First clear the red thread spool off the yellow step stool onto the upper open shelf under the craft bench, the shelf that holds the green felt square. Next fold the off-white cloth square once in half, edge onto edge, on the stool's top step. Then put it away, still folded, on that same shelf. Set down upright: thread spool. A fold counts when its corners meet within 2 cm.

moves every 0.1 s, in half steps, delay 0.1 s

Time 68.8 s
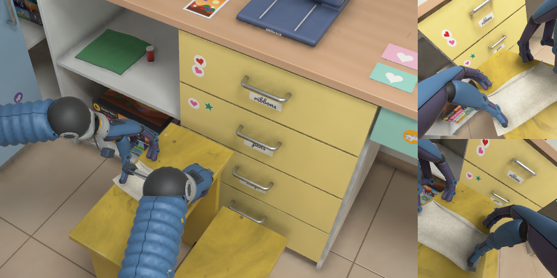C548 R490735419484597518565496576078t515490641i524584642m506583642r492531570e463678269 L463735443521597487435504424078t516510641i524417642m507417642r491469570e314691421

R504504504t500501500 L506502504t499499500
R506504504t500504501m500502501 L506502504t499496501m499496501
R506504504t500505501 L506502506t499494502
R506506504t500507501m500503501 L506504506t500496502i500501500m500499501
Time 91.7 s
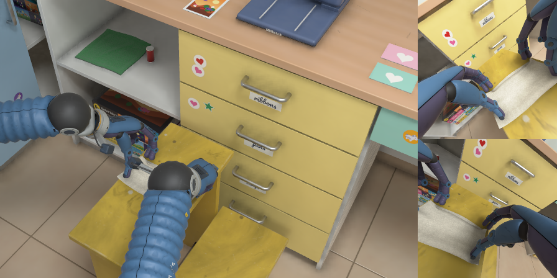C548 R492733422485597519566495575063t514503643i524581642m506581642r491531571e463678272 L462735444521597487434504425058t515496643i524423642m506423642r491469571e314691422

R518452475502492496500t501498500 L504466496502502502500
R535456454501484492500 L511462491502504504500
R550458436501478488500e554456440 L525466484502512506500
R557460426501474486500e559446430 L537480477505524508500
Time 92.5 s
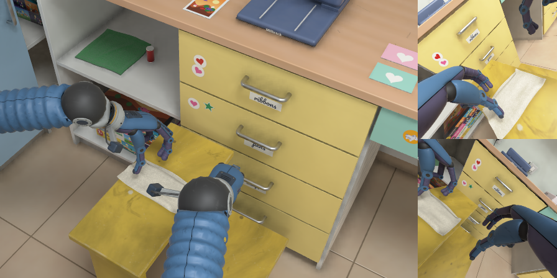C548 R508715401496598519543484589065t515501643i524581642m506581642r491531571e480662248 L471726438511599489420502441055t515494644i524423642m506423642r491469571e325689434

R553464430501476488500 L552498466507534512500
R546468441501480490500 L552498466507534512500
R535476456501484492500 L548498469507530512500
R526484466502488494500 L544498469507528510500
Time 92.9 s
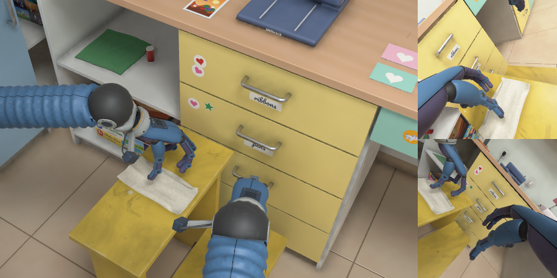C548 R519707386503598520526480595065t515501643i524581642m506581642r491531571e487650233 L481726431499600494408497462055t515494644i524423642m506423642r491469571e340687444

R517490479500492498500 L538498475505524508500
R509494489 L529498482502518506500
R504498498 L517498489502512504500
L510498493
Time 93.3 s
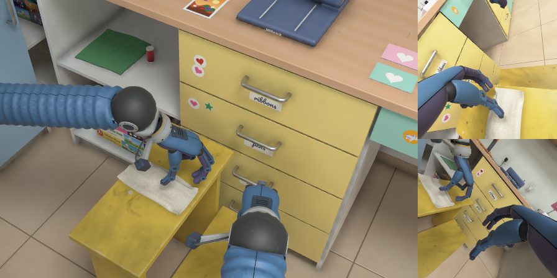C548 R523704382504598521519479596065t515501643i524581642m506581642r491531571e490645229 L489726426493600498403492478055t515494644i524423642m506423642r491469571e351686448

hold
hold
hold
L498504498500498500500t500496500i500503500m500503500
L498510498498496502500t500493501i500507500m500507500
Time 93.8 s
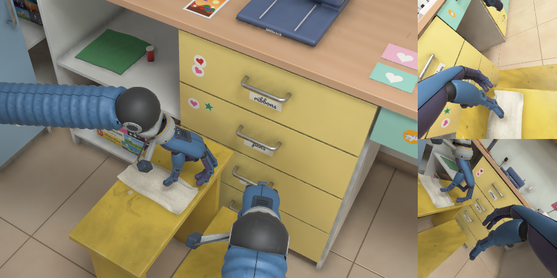C548 R523704381504598521519479596065t515501643i524581642m506581642r491531571e490645229 L490726426492600499402492481055t515494644i524423642m506423642r491469571e353686448

R502500498 L496514496498496502500t500490501i500510500m500510500
L498514496500496500500t500495500i500505500m500505500
L498514496500496500500t500496500i500505500m500505500
L498514496t500500499i500501500m500501500
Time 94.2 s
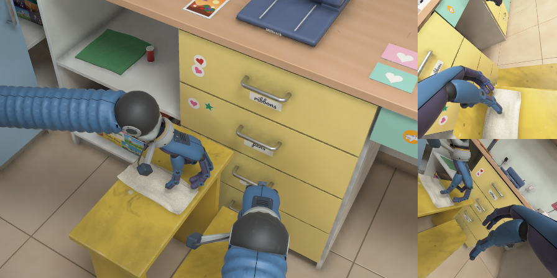C548 R523704381504598521519479596065t515501643i524581642m506581642r491531571e490645229 L489728425492600498403491478037t515484645i524432642m506432642r491469571e352687446

L498516498t500495500i500503499m500503499r500500499
L500516498t500499500i500501500m500501500r500500499
L500516498t500497501i500502500m500502500
L502514498t500501500r500500501
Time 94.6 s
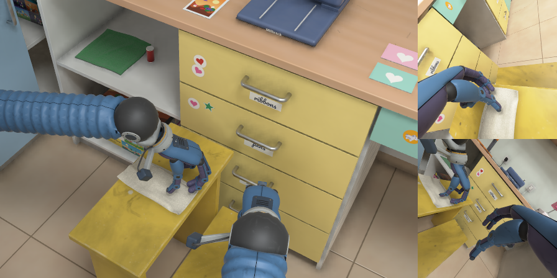C548 R523704381504598521519479596065t515501643i524581642m506581642r491531571e490645229 L488732425491600498403491477030t515481644i524435642m506435642r491469570e351687445

L502508500r500500501
L502502500
hold
hold
hold
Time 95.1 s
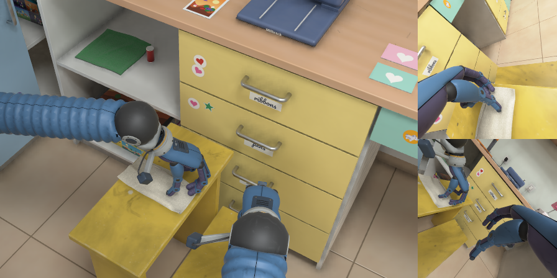C548 R523704381504598521519479596065t515501643i524581642m506581642r491531571e490645229 L488734425491600498403491477030t515482644i524436642m506436642r491469571e351688445

hold
L500502500
L500506500
L500506498
L502504498
hold
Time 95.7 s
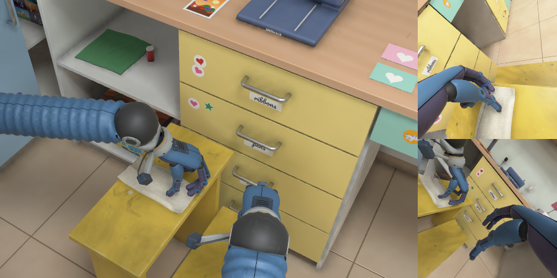C548 R523704381504598521519479596065t515501643i524581642m506581642r491531571e490645229 L488735425492600498403491477030t515482644i524437642m506436642r491469571e350688444

Li500499501m500499501
hold
Li500498501
L500504498t500497500i500502501m500502501
Lt500495500i500504501m500504501
Lt500495500m500505500
Lt500495500i500505500m500505500
Lt500495500i500505500m500505500
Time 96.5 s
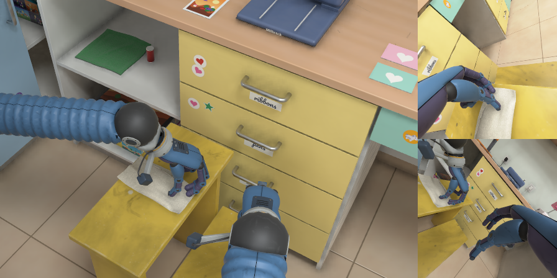C548 R523704381504598521519479596065t515501643i524581642m506581642r491531571e490645229 L488735425492600498403492477021t515477644i523441642m506441642r491469571e350688444

Lm500505500
L500504498t500496499i500504500m500505500
Lt500496499i501504500m500504500
L500504500t500495500m500504501
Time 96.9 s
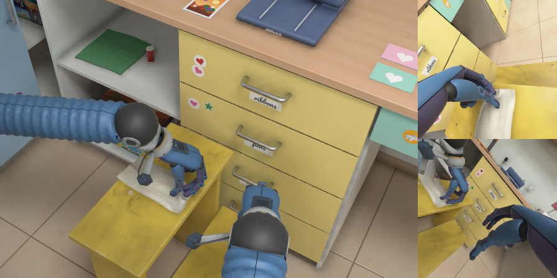C548 R523704381504598521519479596065t515501643i524581642m506581642r491531571e490645229 L488735425492600498403492477010t515473644i523448642m506448642r491469571e350688444

Lt500495500i500503501m500504501
Lt500495499i500504500m500504500
Li500504500m500505500
L500506498t500495499i500504500m500505500
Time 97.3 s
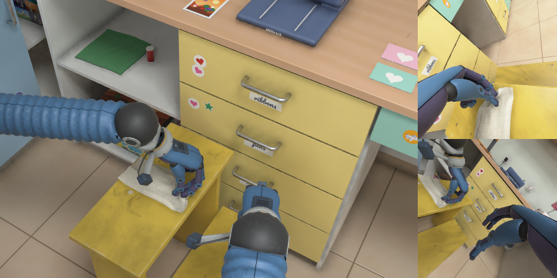C548 R523704381504598521519479596065t515501643i524581642m506581642r491531571e490645229 L488735425492600498403491477000t515468644i524453642m506453642r491469571e350688444

L500504498t499500500i500505500m500505500
Lt500499500i500503500m500501499
Lt500492500i499502499m500503498r500500499
Lt501485499i498503498m500505497r500500496
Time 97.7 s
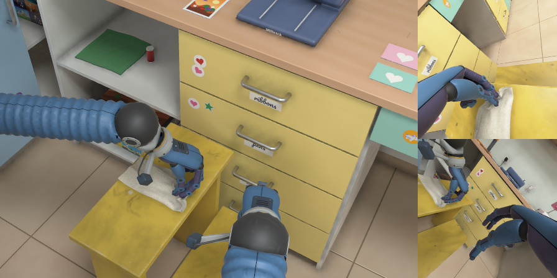C548 R523704381504598521519479596065t515501643i524581642m506581642r491531571e490645229 L488735425492600498403491477000t515469644i524457642m506456642r491469571e350688444

Lt501480498i497505497m499508496
Lr500500496
Li498506497r500499496
hold
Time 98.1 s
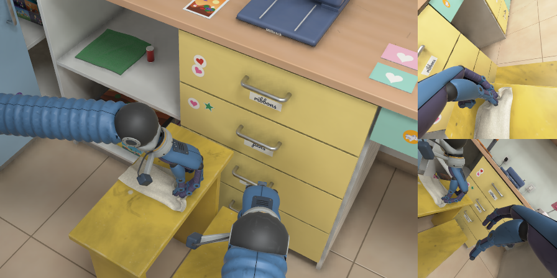C548 R523704381504598521519479596065t515501643i524581642m506581642r491531571e490645229 L488735425491600498403491477000t514467644i523456642m506456642r491469566e350688444

Lr500499496
Lr500499497
L500492500r500499497
L496482500r500499497
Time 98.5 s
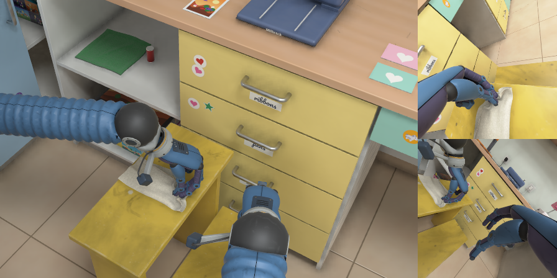C548 R523704381504598521519479596065t515501643i524581642m506581642r491531571e490645229 L488735425491600498403491477000t514467644i523456642m506456642r491467561e350688444

L492472501500498500500r500499497
L490464501r500498498
L490460501
L492464501
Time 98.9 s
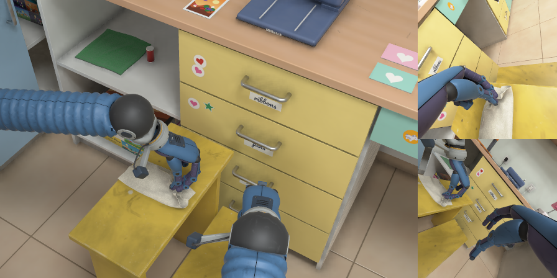C548 R523704381504598521519479596065t515501643i524581642m506581642r491531571e490645229 L486730425492600498403491476000t514466644i523456642m506456642r491466558e349687446

L494474500
L498488500
hold
L502498498
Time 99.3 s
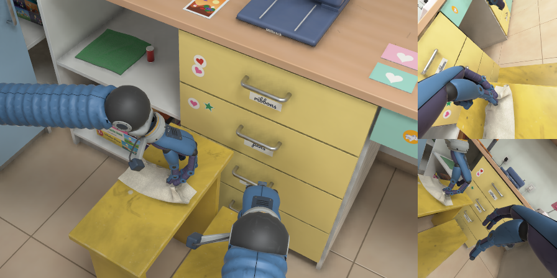C548 R523704381504598521519479596065t515501643i524581642m506581642r491531571e490645229 L485725425492600498403491476000t514466644i523456642m506456642r491465558e348686447

hold
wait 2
L506512498
L510524497
L512528497
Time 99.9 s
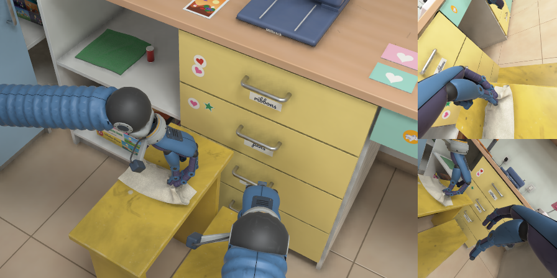C548 R523704381504598521519479596065t515501643i524581642m506581642r491531571e490645229 L485726425491600498403491476000t514466644i523456642m506456642r491465558e349686447

L512528497
L512526497
L512524497
L508514497
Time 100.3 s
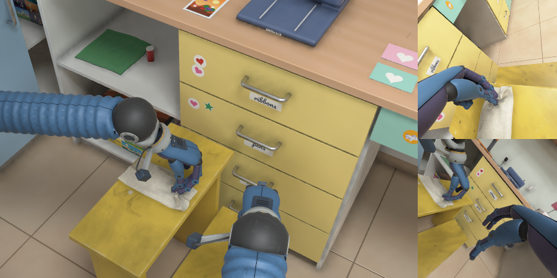C548 R523704381504598521519479596065t515501643i524581642m506581642r491531571e490645229 L488732425491600498403491476000t514466644i523456642m506456642r491465558e350688445

hold
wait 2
Lm500507496
Lt501490500i499500499m500500498r500501502
Lt501504501i500489500m501489500r500503507
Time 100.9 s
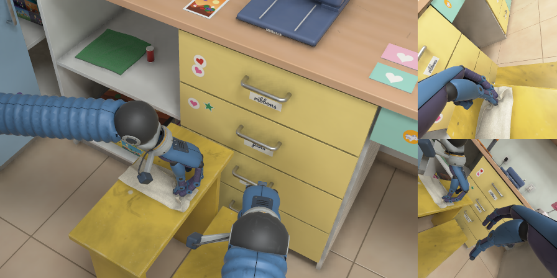C548 R523704381504598521519479596065t515501643i524581642m506581642r491531571e490645229 L488734425491600498403491476000t514466644i523456642m506456642r491465558e351688444

Lt501514501i501483500m500482500r500502508
Lt500518500i500483500m500482500r500501507
Lt500512499i500490500m500490500r500501506
hold
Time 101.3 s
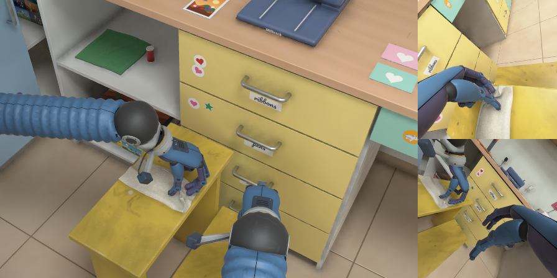C548 R523704381504598521519479596065t515501643i524581642m506581642r491531571e490645229 L488734425491600498403491476023t515477645i524439642m506439642r491467566e351688444

Lt500501500
hold
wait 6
L502494498
L502490500
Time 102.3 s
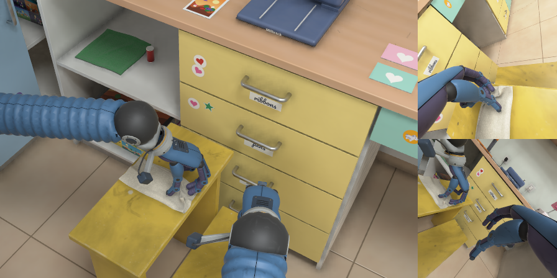C548 R523704381504598521519479596065t515501643i524581642m506581642r491531571e490645229 L488734425491600498403491476031t515481644i523436642m506436642r491468570e351688444

L502492500
hold
hold
L496506498501496492500
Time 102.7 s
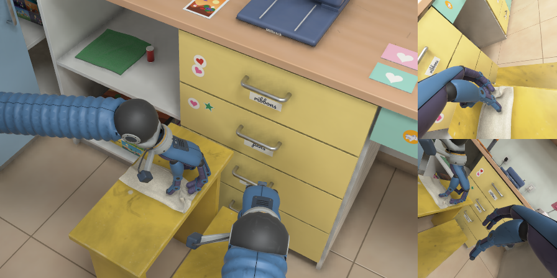C548 R523704381504598521519479596065t515501643i524581642m506581642r491531571e490645229 L488732425491600498403491476031t515481644i523436642m506436642r491468570e351688444

L492512499505490486500
L494508498503492490500
hold
R502500500 L502500500
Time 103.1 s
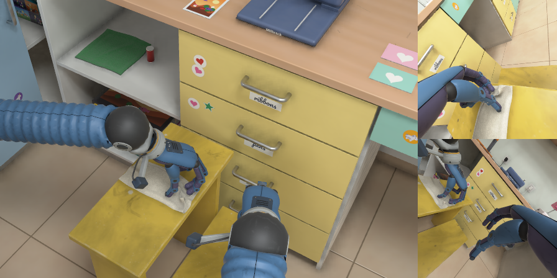C548 R523704381504598521519479596065t515501643i524581642m506581642r491531571e490645229 L487734425498600499404498472031t515481644i523436642m506436642r491468570e346689441

hold
hold
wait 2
L500502498
L502504498
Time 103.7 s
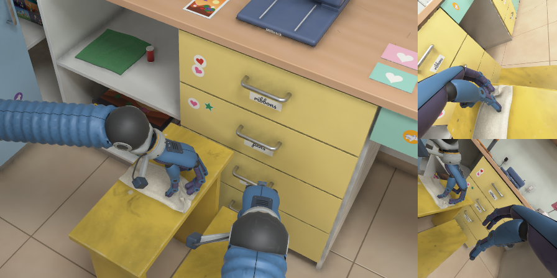C548 R523704381504598521519479596065t515501643i524581642m506581642r491531571e490645229 L487734425498600499404498472031t515481644i523436642m506436642r491468570e346689441

L502504500
L502502500
Lt500499500
Li500499500
Lt500494501i500501500m500502500r500500499
Lt500490501i500503499m500504499r500500496
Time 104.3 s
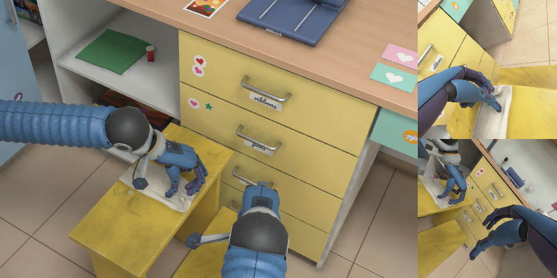C548 R523704381504598521519479596065t515501643i524581642m506581642r491531571e490645229 L487735425498600499404498472031t515482644i523435642m506436642r491468570e346689441

L502502500t500492500i500502499m500502499r500500497
L504506500t500503500i500495500m500494500r500500499
L506506502t500515499i500488501m500487501r500500503
L508506501t500517499i500487501m500486501r500500504
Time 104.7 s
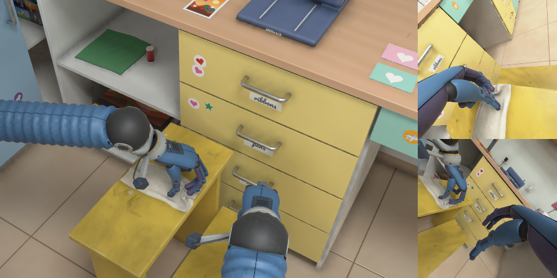C548 R523704381504598521519479596065t515501643i524581642m506581642r491531571e490645229 L488735425498600499404498472029t514479645i523434641m506434641r491468567e346689441

L506506500t501516499
L506504500t501511498
L506504502502500498500t501507499i500497501
L508504501i501496501
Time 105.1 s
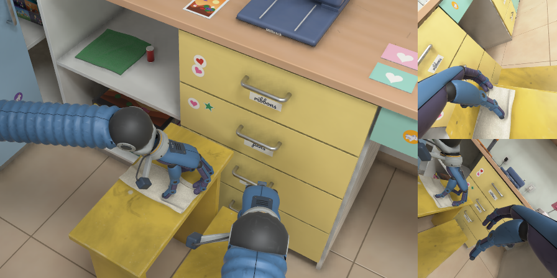C548 R523704381504598521519479596065t515501643i524581642m506581642r491531571e490645229 L489735425498600499404498472057t515496643i523426641m506423642r491468571e347690441

L506502502
L506502502t500497501i501500500m500501500r500500499
Lt500490502i500504500m500504499r500500497
Lt500483503i499507499m500507499r500500496
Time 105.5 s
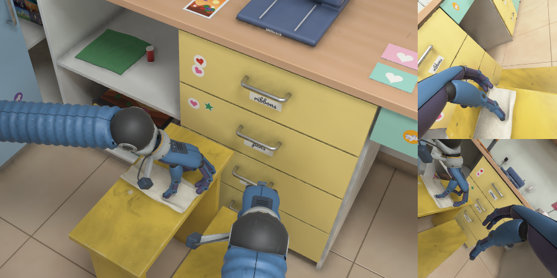C548 R523704381504598521519479596065t515501643i524581642m506581642r491531571e490645229 L490735426499600500404499472058t515498643i524426642m506424642r491468570e348690441

L502500500t500483503i499506499m500507499r500500496
L502496500t500488501i499504499r500499496
L500490500t501494500i500502500r500499496
L498482498i500502501m500502501r500499497
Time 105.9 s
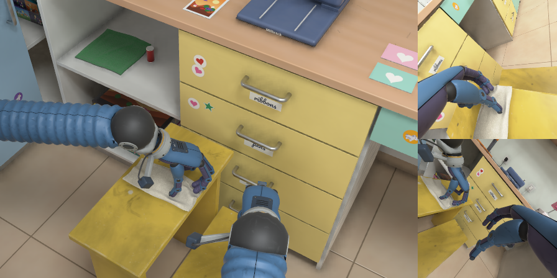C548 R523705381504598521519479596065t515501643i524581642m506581642r491531571e490645229 L490734426499600499404499472036t515483645i523433641m506431641r491468565e348690441

L496480498t500506499i501496501m500497501r500501506
Lt500510499i501492501m500493501
Lt500510499i501490501m500492501r500501506
Li500494500m500495500
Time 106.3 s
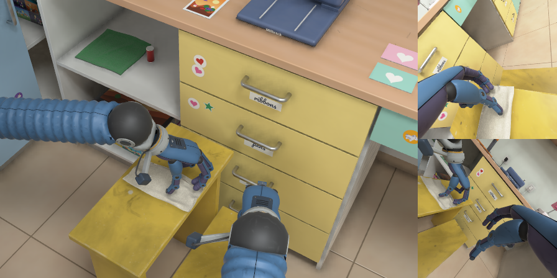C548 R523704381504598521519479596065t515501643i524581642m506581642r491531571e490645229 L489732426499600500404499472048t515490644i524427642m506427642r491468569e348689441

hold
L504500502500498502500t500496500i500506500m500505500
L508502505498496504500t500492500i500509500m500509500
L511504509498494506500i500507500m500507500
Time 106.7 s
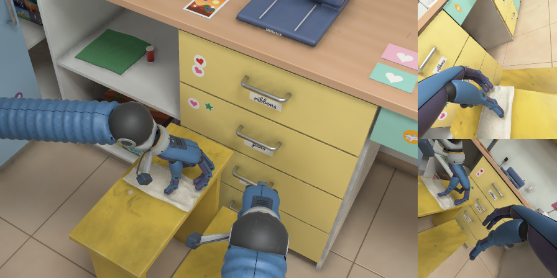C548 R523704381504598521519479596065t515501643i524581642m506581642r491531571e490645229 L490732426498600499404498471050t515491644i524427642m506426642r491469570e348689441

L511504511498494506500t500495501r500500499
L509504507498496504500t499499500i500501500m500501500r500500501
L506500504500498502500r500500501
Lt500494500i500503499m500503499r500500499
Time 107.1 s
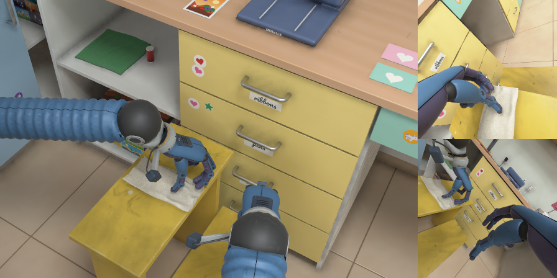C548 R523704381504598521519479596065t515501643i524581642m506581642r491531571e490645229 L491733428495600498406495468038t515485645i524432642m506432642r491469571e351690441

Lt500499500i500501500m500501500r500500499
Lt500499500
Lt500493501i499504500m500503500r500500499
Lt500499500i500501500m500501500r500500501
Lt500498500i500501500m500501500
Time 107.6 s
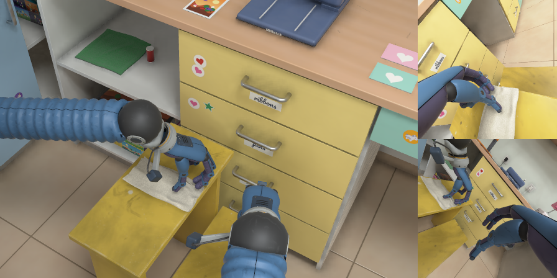C548 R523704381504598521519479596065t515501643i524581642m506581642r491531571e490645229 L492733428495600498406495468032t515481645i524434642m506434642r491469570e352690441

Lt500504499
L502504500500500502500
L502510502498500504500
L504510502498500504500
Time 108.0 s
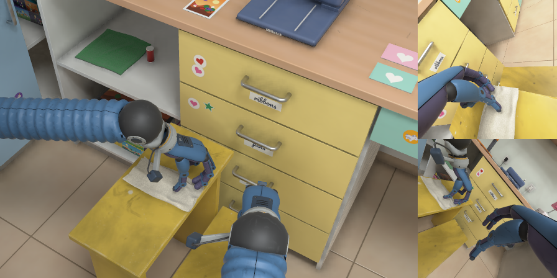C548 R523704381504598521519479596065t515501643i524581642m506581642r491531571e490645229 L492733428494600498406494468031t515481644i524435642m506435642r491469571e352690441

L502504502
hold
hold
hold
L502502500
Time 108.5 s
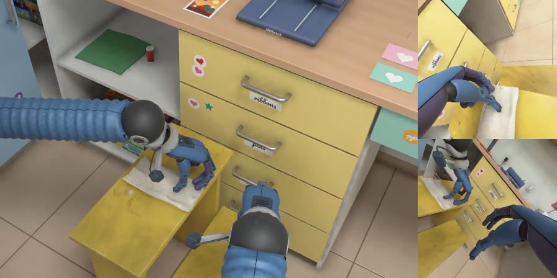C548 R523704381504598521519479596065t515501643i524581642m506581642r491531571e490645229 L492734428493600497406493468031t515481644i524435642m506435642r491469571e353690441

L502504500
L502506498
L500508498
hold
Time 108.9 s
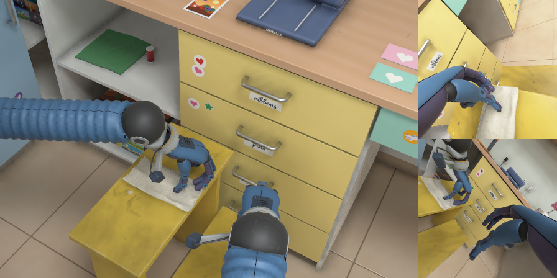C548 R523704381504598521519479596065t515501643i524581642m506581642r491531571e490645229 L492735428493600498406493468031t515481644i523436641m506435642r491469571e353690441

Li500499501
hold
Lt500501500i501498502m500500501
hold
Lt500501500
L500508498
Lt500496500i500502501m500504500
L496506496t500495500i500504500m500505500
L494506496t500495500i500505500m500505500
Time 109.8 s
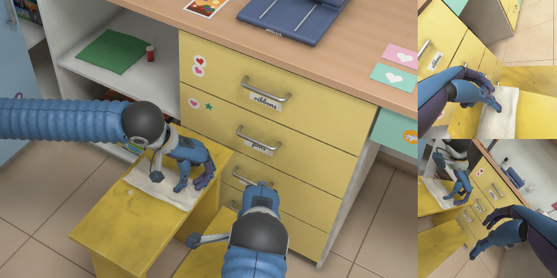C548 R523704381504598521519479596065t515501643i524581642m506581642r491531571e490645229 L492735429494600498406493467030t515482644i524437642m506436642r491469571e353690440

L494506496t500495500i500504500m500505500
L494506496t500495500i500504501m500505500
L494506496t500495500i500503501m500505500
L494506496t500495500i500504501m500505500
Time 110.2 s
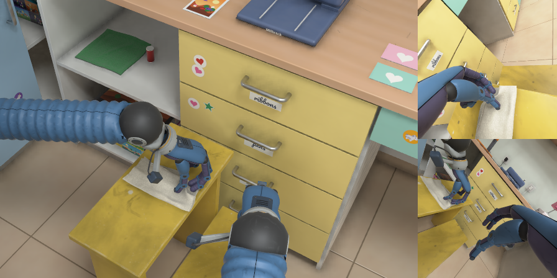C548 R523704381504598521519479596065t515501643i524581642m506581642r491531571e490645229 L491735428494600497406493468017t515476644i524444642m506443642r491469571e352690440

L496506496t500495500i500504501m500505500
L496506496t500495500i500504501m500505500
L496506496i500504500m500505500
L496506498t501495500i501504500m500505500
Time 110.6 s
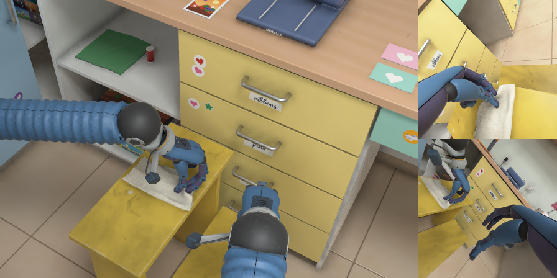C548 R523704381504598521519479596065t515501643i524581642m506581642r491531571e490645229 L490735428493600497406493468006t514471644i523450642m506450642r491469571e351690440

L496506498i501504500m500506499
Lt501496499i500504500m500506499
Li499505500m500506499
Lt500495500i499502499m500503498r500500499
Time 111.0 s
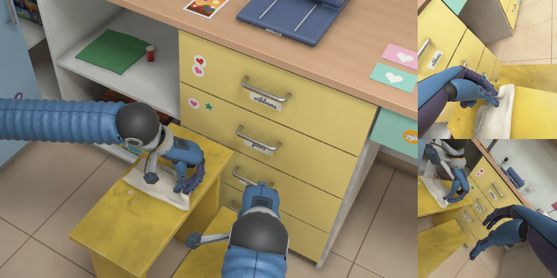C548 R523704381504598521519479596065t515501643i524581642m506581642r491531571e490645229 L489735428493600497406493468001t515470644i524455642m506454643r491469571e350690440

Lt501487499i498506497m499506496r500499497
Lt501479498i497509495m499509494r500500496
Lt501478498m499510495r500500496
Lr500499496
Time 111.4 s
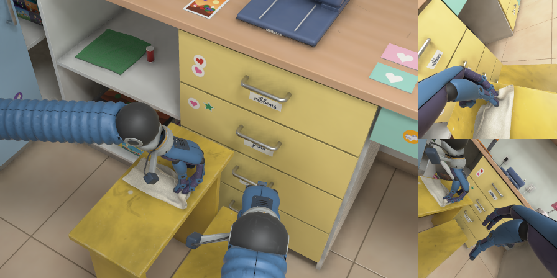C548 R523704381504598521519479596065t515501643i524581642m506581642r491531571e490645229 L489735427493600497406493467000t515470644i524455642m506455642r491468568e350690440

Lr500499496
Lr500499497
Lr500499497
L500494500r500499497
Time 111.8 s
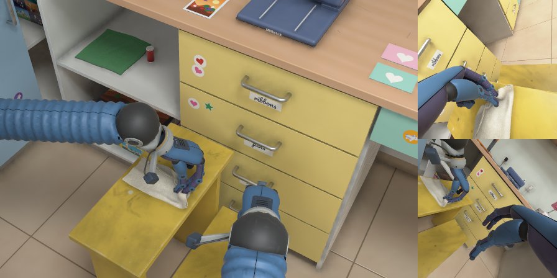C548 R523704381504598521519479596065t515501643i524581642m506581642r491531571e490645229 L489735427493600497406493468000t514469644i524455642m506456642r491467563e350690440

L494484498r500499497
L490474499r500499497
L490466499t502479498r500499498
L490462499r499498499
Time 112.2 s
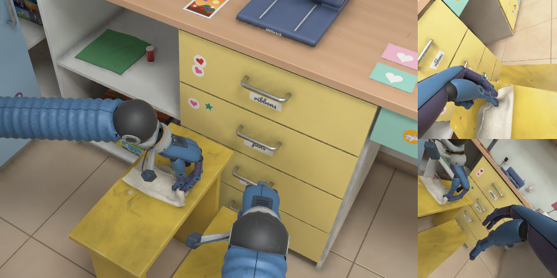C548 R523704382504598521519479596065t515501643i524581642m506581642r491531571e490645229 L488732427493600497406493468000t514469644i524456642m506456643r491466559e349689441

L492464499
L494472500
hold
hold
